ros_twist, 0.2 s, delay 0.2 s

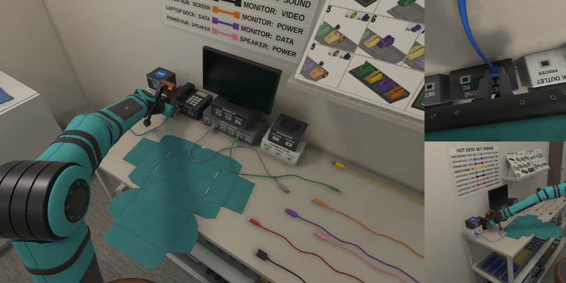R 766 456 857, 76 11 -64, -14 99 0, 14. Camera 226 -213 1555, 53 43 -73, 65 -76 3

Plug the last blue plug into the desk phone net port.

twist: {linear: {x: 0.016, y: 0.001, z: 0.001}, angular: {x: 0.00, y: 0.00, z: 0.00}}
gripper: {position: 0.000}
